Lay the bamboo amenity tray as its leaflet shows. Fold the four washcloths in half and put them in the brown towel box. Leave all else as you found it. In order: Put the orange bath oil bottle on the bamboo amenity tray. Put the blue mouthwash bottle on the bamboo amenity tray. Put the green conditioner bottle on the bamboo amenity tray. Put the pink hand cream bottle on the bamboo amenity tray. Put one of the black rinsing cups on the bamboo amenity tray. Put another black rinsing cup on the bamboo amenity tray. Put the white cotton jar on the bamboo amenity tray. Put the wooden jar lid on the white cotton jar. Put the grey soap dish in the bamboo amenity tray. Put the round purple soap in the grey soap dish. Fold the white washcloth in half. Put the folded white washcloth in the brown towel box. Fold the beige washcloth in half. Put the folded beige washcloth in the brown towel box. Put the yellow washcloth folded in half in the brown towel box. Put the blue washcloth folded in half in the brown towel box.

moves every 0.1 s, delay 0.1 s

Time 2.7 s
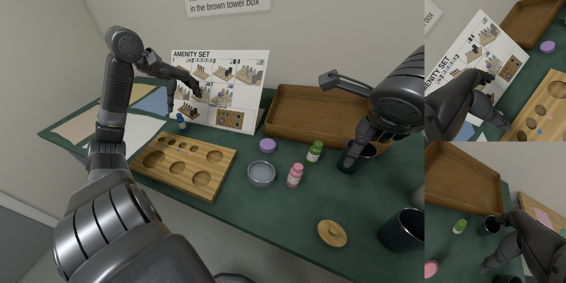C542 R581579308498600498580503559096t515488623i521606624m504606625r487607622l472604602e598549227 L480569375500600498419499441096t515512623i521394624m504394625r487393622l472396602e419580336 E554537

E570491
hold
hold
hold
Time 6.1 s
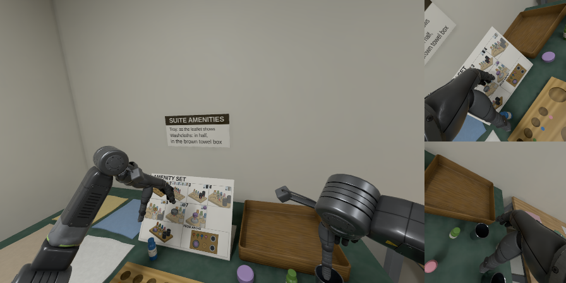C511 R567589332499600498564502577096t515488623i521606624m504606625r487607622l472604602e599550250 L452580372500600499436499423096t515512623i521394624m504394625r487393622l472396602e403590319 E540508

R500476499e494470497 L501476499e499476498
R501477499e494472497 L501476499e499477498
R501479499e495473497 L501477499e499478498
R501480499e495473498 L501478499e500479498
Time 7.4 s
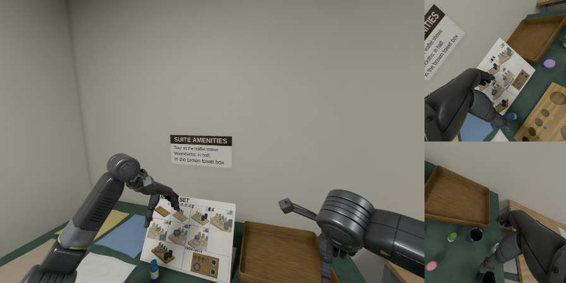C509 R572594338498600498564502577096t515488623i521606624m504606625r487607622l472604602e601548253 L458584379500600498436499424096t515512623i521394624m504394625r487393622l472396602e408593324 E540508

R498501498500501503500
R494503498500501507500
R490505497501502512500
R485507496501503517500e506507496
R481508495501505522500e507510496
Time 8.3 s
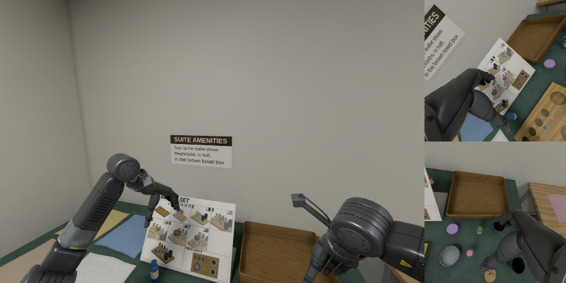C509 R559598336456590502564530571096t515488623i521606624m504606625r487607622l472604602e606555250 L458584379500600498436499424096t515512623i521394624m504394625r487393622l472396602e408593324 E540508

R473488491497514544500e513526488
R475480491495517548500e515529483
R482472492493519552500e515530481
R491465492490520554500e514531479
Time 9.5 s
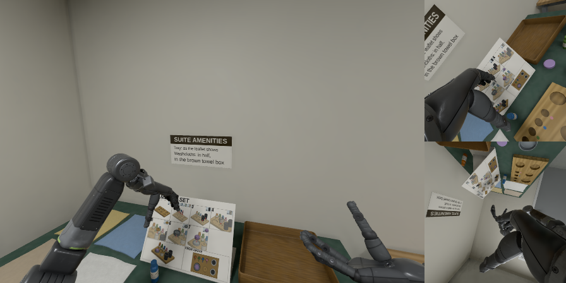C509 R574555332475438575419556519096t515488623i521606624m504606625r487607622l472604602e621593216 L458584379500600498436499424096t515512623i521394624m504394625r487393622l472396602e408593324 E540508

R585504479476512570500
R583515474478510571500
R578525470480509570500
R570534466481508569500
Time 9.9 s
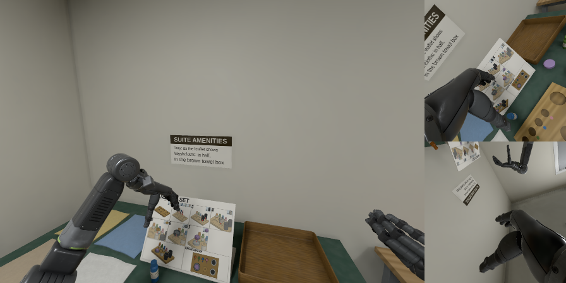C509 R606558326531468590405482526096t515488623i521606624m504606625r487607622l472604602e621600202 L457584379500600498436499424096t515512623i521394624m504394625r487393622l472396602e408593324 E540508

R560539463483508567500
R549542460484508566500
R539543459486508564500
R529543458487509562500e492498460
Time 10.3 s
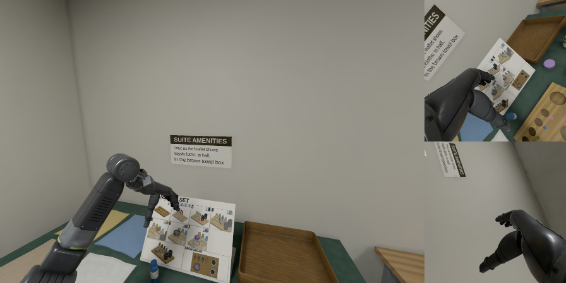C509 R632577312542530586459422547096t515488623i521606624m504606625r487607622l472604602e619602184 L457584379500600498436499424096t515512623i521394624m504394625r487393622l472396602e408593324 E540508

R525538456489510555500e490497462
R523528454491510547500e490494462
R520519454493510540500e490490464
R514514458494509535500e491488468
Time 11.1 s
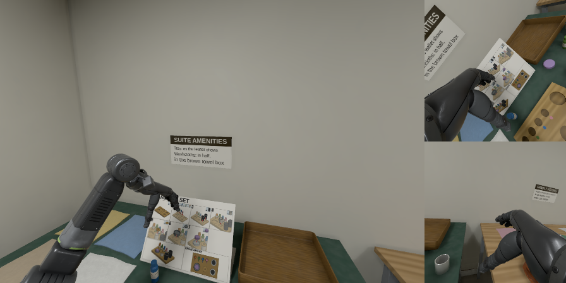C509 R642600276486571569569457558096t515488623i521606624m504606625r487607622l472604602e611593154 L457584379500600499436499424096t515512623i521394624m504394625r487393622l472396602e408593325 E540508

R493500480495504522500e496483485
R491499485496503519500
R491498488496502517500
R491498490496501514500
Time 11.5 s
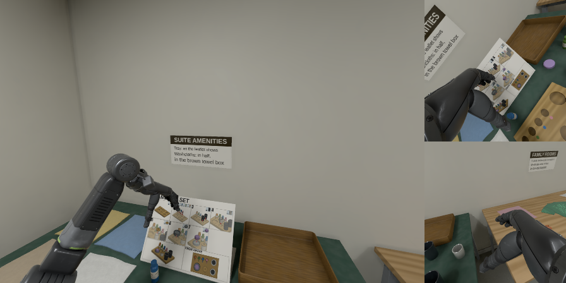C509 R638600269471569567580480556096t515488623i521606624m504606625r487607622l472604602e610589150 L457584379500600499436499424096t515512623i521394624m504394625r487393622l472396602e408593325 E540508

R492498492497501512500e499489494
R493498494498501510500e499489494
R495498496498500507500
R497499498498500504500
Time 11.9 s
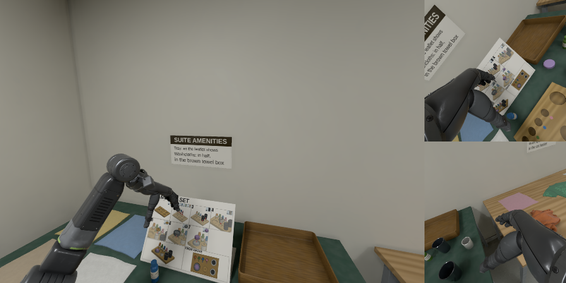C509 R634599265460565565584497555096t515488623i521606624m504606625r487607622l472604602e610584147 L457584379500600499436499424096t515512623i521394624m504394625r487393622l472396602e408593325 E540508

R499499499499500502500
hold
hold
hold
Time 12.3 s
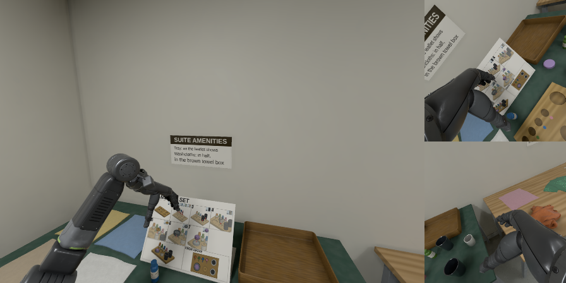C509 R633598265457564564584501555096t515488623i521606624m504606625r487607622l472604602e610583147 L457584379500600499436499424096t515512623i521394624m504394625r487393622l472396602e408593325 E540508

R501500501
hold
B502500505
B505501515
B509503526
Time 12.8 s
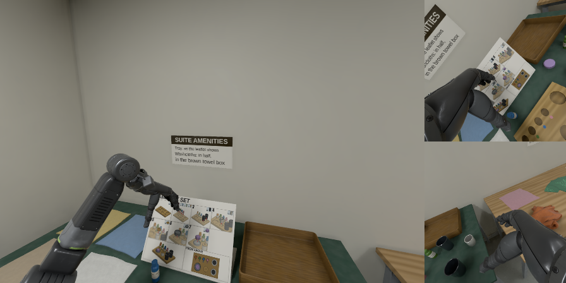C508 R633598265458564564584501555096t515488623i521606624m504606625r487607622l472604602e610583148 L457584379500600499436499424096t515512623i521394624m504394625r487393622l472396602e408593325 E540508

B513504535
B517505544
R501500502 B519506553
B522507561
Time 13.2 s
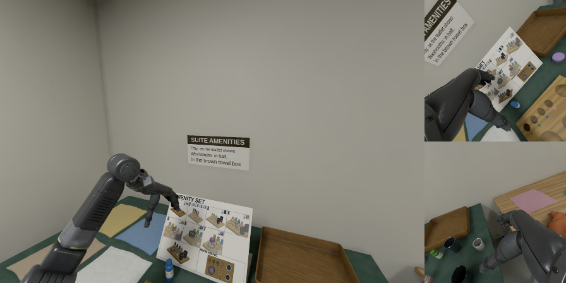C508 R633598265457564564584501555096t515488623i521606624m504606625r487607622l472604602e608583144 L458584379500600499436499424096t515512623i521394624m504394625r487393622l472396602e409593326 E540508

B524507566
B526508571
B527509576
B528509578
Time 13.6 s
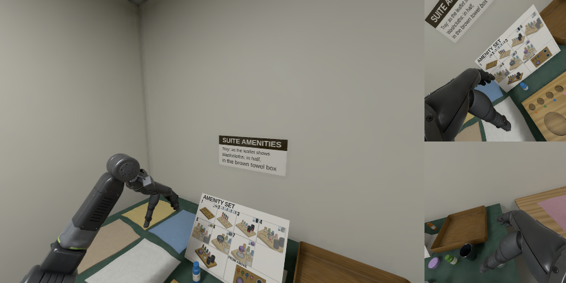C508 R633598265457564564584501555096t515488623i521606624m504606625r487607622l472604602e607583143 L457584379500600499436499424096t515512623i521394624m504394625r487393622l472396602e410593326 E540508

B529510581
B529510579
B528509578
B527508576
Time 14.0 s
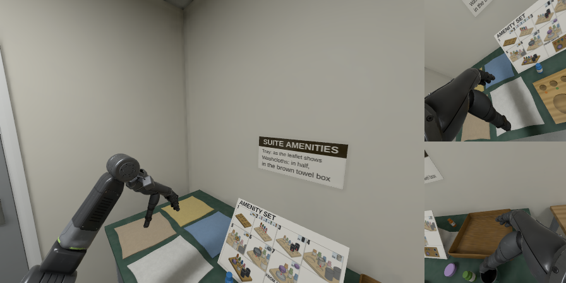C509 R633598265457564563584501555096t515488623i521606624m504606625r487607622l472604602e606583142 L457584379500600499436499424096t515512623i521394624m504394625r487393622l472396602e410593326 E540508

B525508570
B523508565
B521507557
B518505550
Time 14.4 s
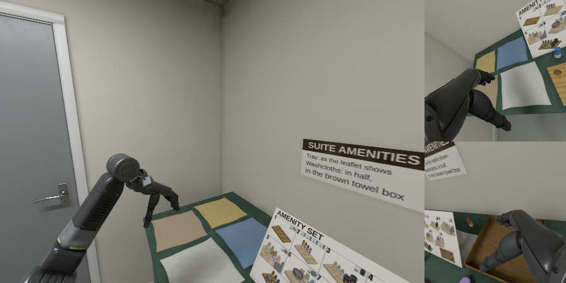C509 R633598265457564563583501555096t515488623i521606624m504606625r487607622l472604602e607583143 L457584379500600499436499424096t515512623i521394624m504394625r487393622l472396602e409593326 E540508

B515504541
B511503532
B508502521
B504501511
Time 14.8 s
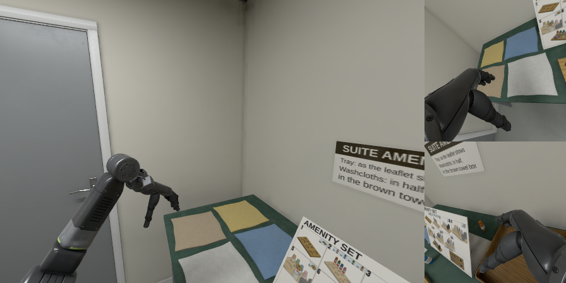C509 R633598264457565563584501555096t515488623i521606624m504606625r487607622l472604602e609583145 L457584379500600498436499424096t515512623i521394624m504394625r487393622l472396602e408593325 E540508

hold
hold
hold
hold
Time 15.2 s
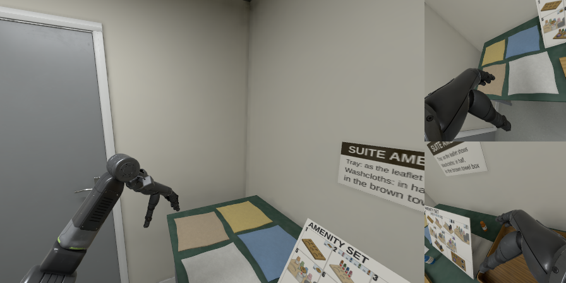C509 R633598265457564564584501555096t515488623i521606624m504606625r487607622l472604602e610583147 L457584379500600499436499424096t515512623i521394624m504394625r487393622l472396602e408593325 E540508

hold
hold
E491507
E468527
E435555
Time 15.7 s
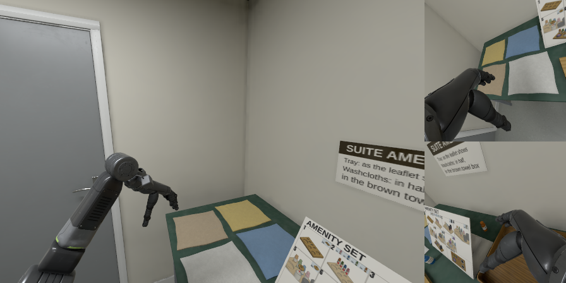C509 R632598267456564563583501556096t515488623i521606624m504606625r487607622l472604602e611583149 L455584378500600499437499422096t515512623i521394624m504394625r487393622l472396602e406593323 E539509

E402583
E378603
E369611
E374607
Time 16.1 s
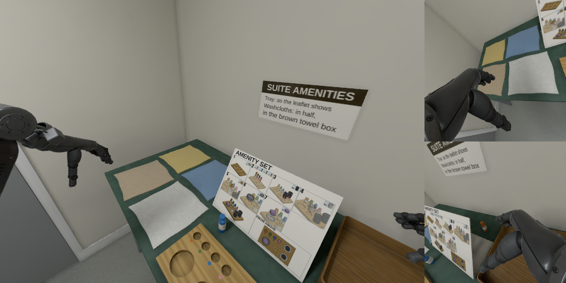C530 R605590318435564540553501585096t515488623i521606624m504606625r487607622l472604602e634575202 L398576347501600499474499403096t515512623i521394624m504394625r487393622l472396602e376585277 E515529

E394589
E427562
hold
hold
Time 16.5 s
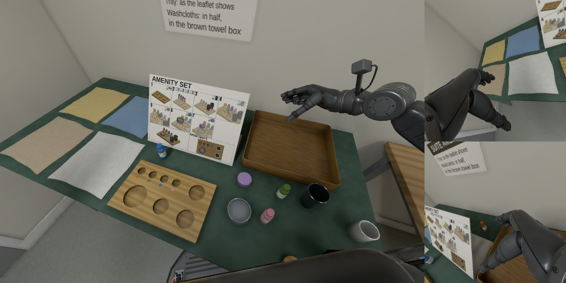C552 R556583358424564507510501599096t515488623i521606624m504606625r487607622l472604602e633568266 L357569295501600499519499402096t515512623i521394624m504394625r487393622l472396602e367578222 E489551

hold
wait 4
Rm500499500
Ri498500500m500485500r500492501l500498501
Ri496500500m500453485r500462496l502480507
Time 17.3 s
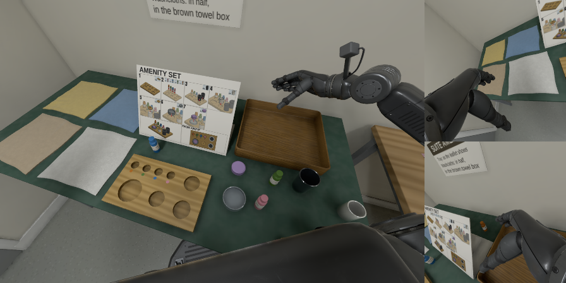C553 R554583360424564506508501600096t515488623i521606624m504606625r487607622l472604602e632567269 L355569292501600499520499402096t515512623i521394624m504394625r487393622l472396602e367578220 E488552

Ri495500500m501444465r502437471l505448498
Ri496500500m502457453r502445450l507437471
Rm502481463r502472451l505457452
Rr501495472l502486460
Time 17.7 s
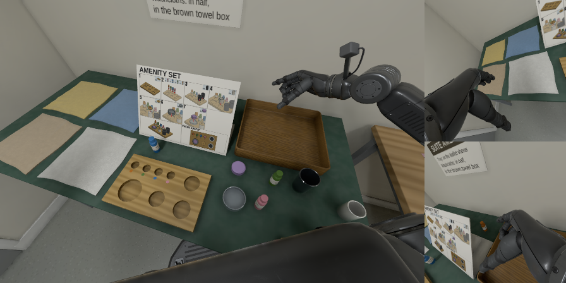C553 R554583360424564506508501600073t515488623i516605624m505546586r489541585l478543590e632567269 L355569292501600499520499402096t515512623i521394624m504394625r487393622l472396602e367578220 E488552

Rl500500482
Rr500501497
R499502504500499500500t500505501i500490501r500500498l501500498
R498507511500498501500t500511502i500484502
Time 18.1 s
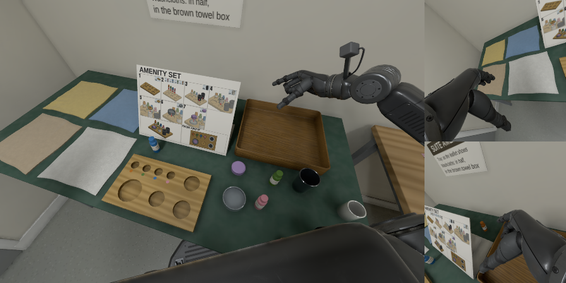C553 R554583360424564506508501600072t515488623i515605624m506543575r490540568l478538561e632567269 L355569292501600499520499402096t515512623i521394624m504394625r487393622l472396602e367578220 E488552

R498512518500497502500t500512501i500484501
R497516524500496502500t500513500i500487500
R494519530500495502500t500510500i500496500
R490522534500494503500
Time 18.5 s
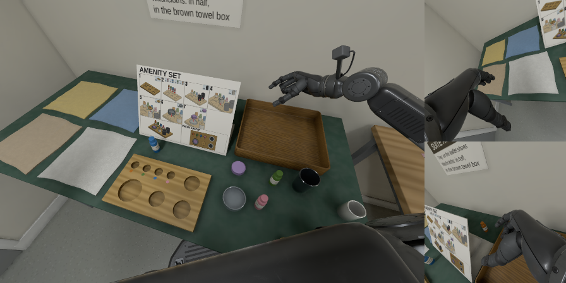C553 R553587366422563503504501600049t515501625i515587625m506543575r490540566l479539560e630571274 L355569292501600499520499402096t515512623i521394624m504394625r487393622l472396602e367578220 E488552

R488525536500494503500t500510500i500488499m500500499r500500499l500500499
R486526535500494502500t500501500i500498500r501500500l500501500
R485527534500495502500t500503500i500499500r501500500l500501500
R482527534501496502500r500500501l500500501
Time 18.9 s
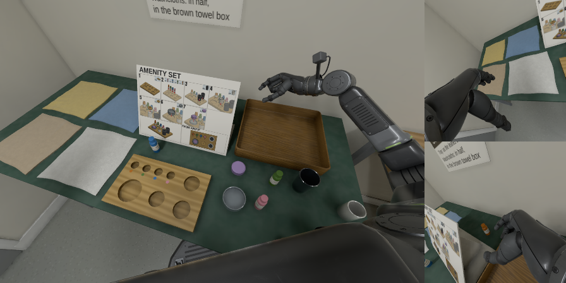C553 R549597379420560495495501600035t515511625i515578625m506543574r490540566l479539559e618587287 L355569292501600499520499402096t515512623i521394624m504394625r487393622l472396602e367578219 E488552

R480527533501497501500m500500501
R478525531500498500500r499500500
R477524529500499500500l500500499
R476522526500499501500
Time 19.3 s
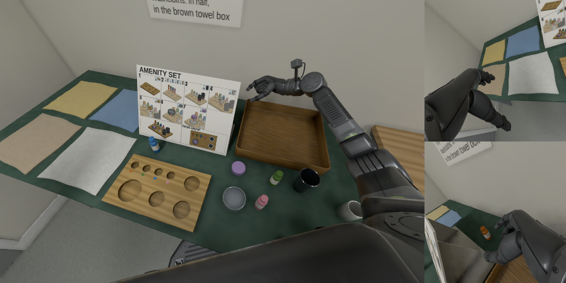C553 R540608392419558491489501599037t515511625i515583625m506543574r490540566l479539560e603594299 L356569292501600499520499402096t515512623i521394624m504394625r487393622l472396602e367578219 E488552

R476521523
R476520522500499500500
R478519520
R479516518
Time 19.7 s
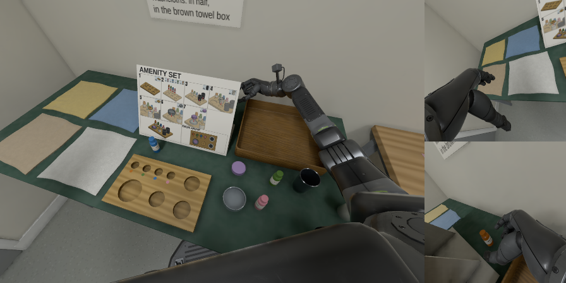C553 R530616402419558489487501599037t515511625i515583625m506543575r490540566l478539559e589596308 L356569292501600499520499402096t515512623i521394624m504394625r487393622l472396602e368578219 E488552

R482513515501500500500
R484510511
R488508509
R491506508
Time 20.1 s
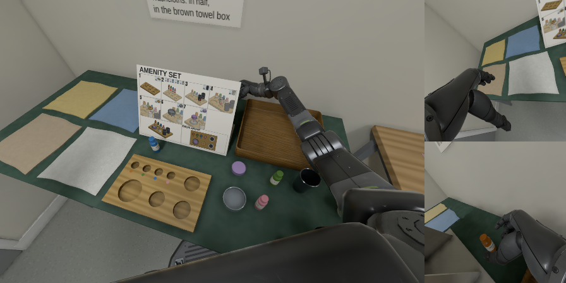C553 R522623408419558488486501599037t515511625i515583625m506543575r490540566l478539559e578595313 L356569292501600499520499402096t515512623i521394624m504394625r487393622l472396602e368578219 E488552

R494504506
hold
hold
hold
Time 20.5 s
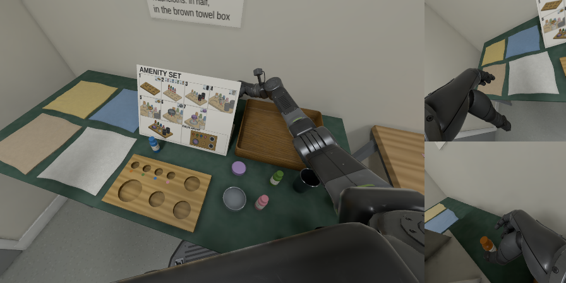C553 R519625411419558488486501599037t515511625i515583625m506543575r490540566l478539559e574594316 L356569292501600499520499402096t515512623i521394624m504394625r487393622l472396602e368578219 E488552

hold
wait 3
R502498499
hold
hold
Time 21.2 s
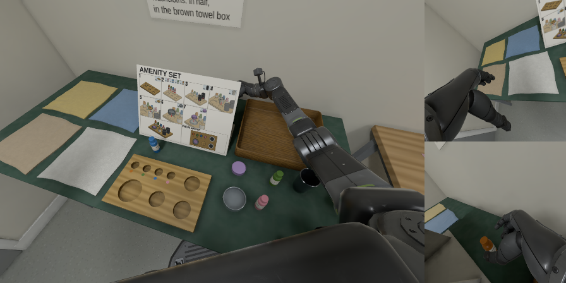C553 R520624411419558489487501599037t515511625i515583625m506543575r490540566l478539559e574594316 L356569292501600499520499402096t515512623i521394624m504394625r487393622l472396602e368578219 E488552

hold
R497502499
R493504499
R489507499
R488508499
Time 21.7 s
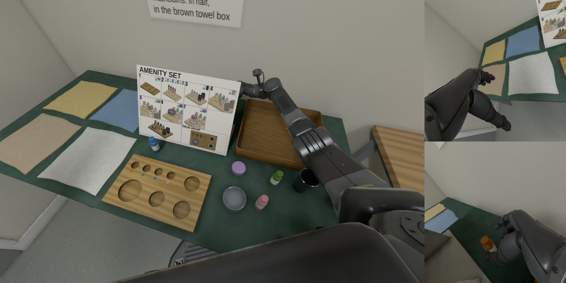C553 R518625411419558489487501599037t515511625i515583625m506543575r490540566l478539559e573594316 L356569292501600499520499402096t515512623i521394624m504394625r487393622l472396602e368578219 E488552

R488508499500500501500
R489506499
R492505500
R495504500
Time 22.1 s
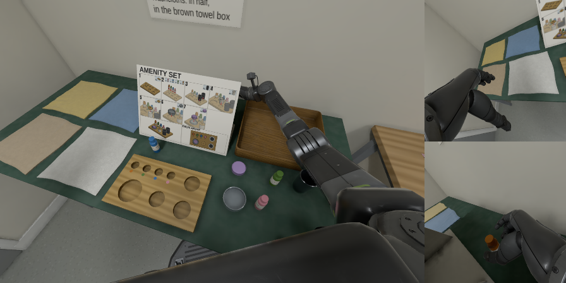C553 R513629411419557488486501599037t515511625i515583625m506543575r490540566l478539559e570595316 L356569292501600499520499402096t515512623i521394624m504394625r487393622l472396602e368578219 E488552

R497502499
hold
hold
R502499500
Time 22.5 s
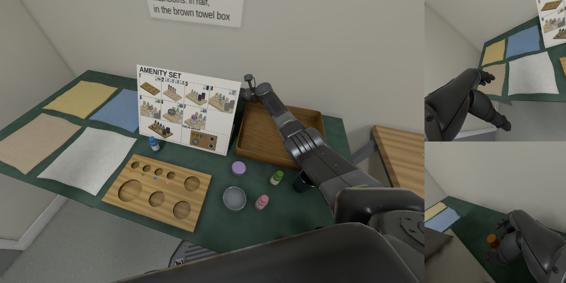C553 R511630410419557488486501599037t515511625i515583625m506543575r490540566l478539559e568596316 L356569292501600499520499402096t515512623i521394624m504394625r487393622l472396602e368578219 E488552

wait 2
Rt500504500i500495500
hold
Rt500504500
Rt500504500i500495500
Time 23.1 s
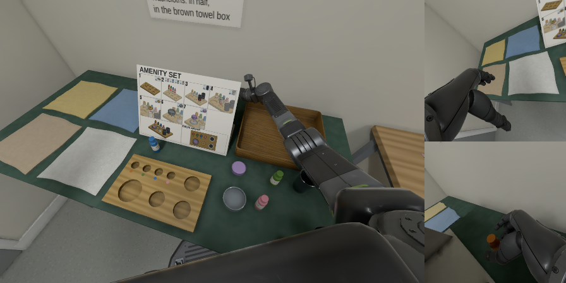C553 R511630411419557488486501599033t515513625i515579625m506543575r490540566l478539559e568595316 L356569292501600499520499402096t515512623i521394624m504394625r487393622l472396602e368578219 E488552

Ri500495500
Rt500504500i500495500
Rt500504500i500495500
Rt500505500i500495500
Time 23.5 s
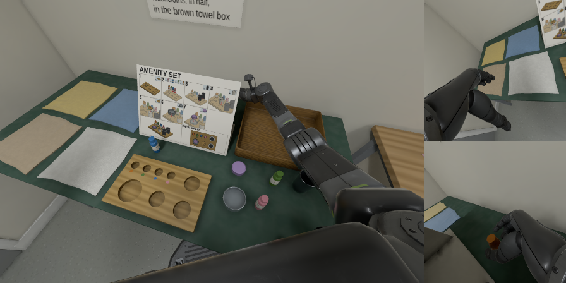C553 R511630411419557488486501599026t515517625i515574626m506543575r490540566l478539559e568595316 L356569292501600499520499402096t515512623i521394624m504394625r487393622l472396602e368578219 E488552

Rt500505500i500495500
Rt500505500i500495500
Rt500505500i500495500
Rt500505500i500495500
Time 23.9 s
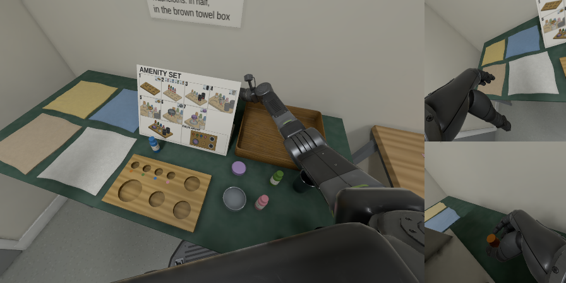C553 R511630411419557488486501599018t516523625i516568626m506543575r490540566l478539559e568595316 L356569292501600499520499402096t515512623i521394624m504394625r487393622l472396602e368578219 E488552

Rt500506500i500495500
Rt500506500i500494500
Rt499506500i500494500
Rt499505498i500495498m500500499
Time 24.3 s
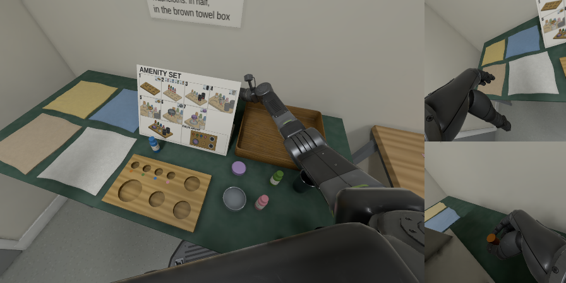C553 R511630411419557489486501599010t516528625i516563626m506543575r490540566l478539559e568595316 L356569292501600499520499402096t515512623i521394624m504394625r487393622l472396602e368578219 E488552

Rt501513496i502488496m500500497r500500498l501500498
Rt502521493i503481492r500500497
Rt503522493i504479492m500500497l501500497
Rt502522493i504478492m500500497r500500497
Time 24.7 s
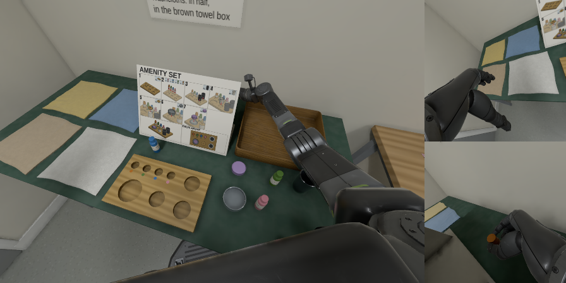C553 R511630411419557489486501599008t515529624i515562625m506543572r490540564l479539558e568595316 L356569292501600499520499402096t515512623i521394624m504394625r487393622l472396602e368578219 E488552

Ri504479492m500500497r500500497l501500498
Rm500500497l501501498
Rm500500497r500500497l500500498
R501498499
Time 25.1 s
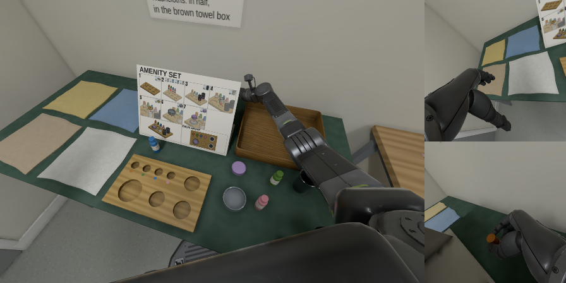C553 R511630411419557488486501599008t515530625i518561626m506544569r490540561l479539555e568595316 L356569292501600499520499402096t515512623i521394624m504394625r487393622l472396602e368578219 E488552

R502494499t503522492m500500497r500501497l500500498
R504489499500501500500
R506482498t504522492m500500497r500501498l500501498
R508477496
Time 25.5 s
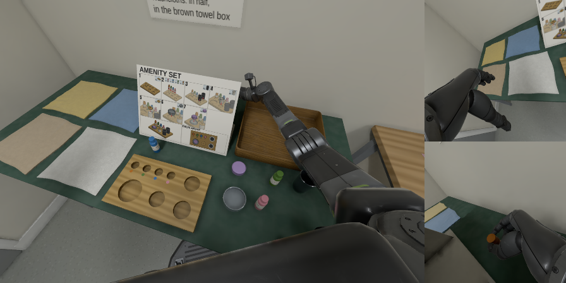C553 R512628411419557489487501599007t515530624i518561626m506544566r490540558l479540553e569596316 L356569292501600499520499402096t515512623i521394624m504394625r487393622l472396602e368578219 E488552

R514473494
R519470493t504522493m500501499r500501499l500501499e526494496
R524469492
R527470491
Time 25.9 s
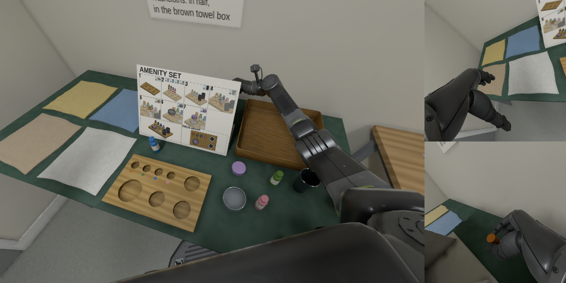C553 R518617408419557489488501599008t515530624i518561626m506544563r490541557l478541552e580594314 L356569292501600499520499402096t515512623i521394624m504394625r487393622l472396602e368578219 E488552

R529474488t504522493m500501499r500501499
R530477486
R531480484
R533483483
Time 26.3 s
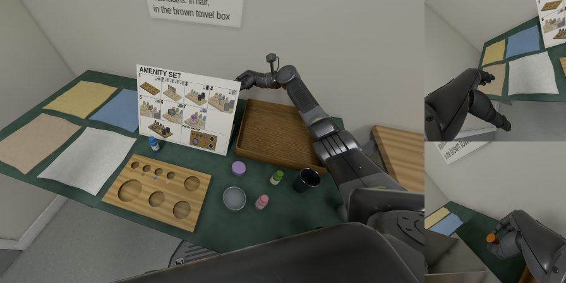C553 R527608405419557489488501599008t516530624i518561626m506545563r490542556l478541551e588592311 L356569292501600499520499402096t515512623i521394624m504394625r487393622l472396602e368577219 E488552

R534486481500501500500
R533488480500502500500
R533489479500502500500t505522492r499501500
R531491480500502501500
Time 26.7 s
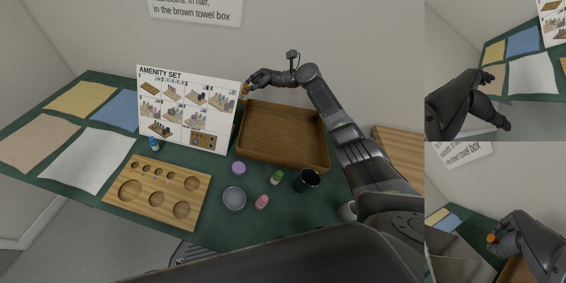C553 R540602397419558491489501599008t516530624i518561626m506545562r490542556l478541551e600592303 L356569292501600499520499402096t515512623i521394624m504394625r487393622l472396602e368578219 E488552

R528493481
R524495483500501500500
R520496485500501500500
R518497487500502500500
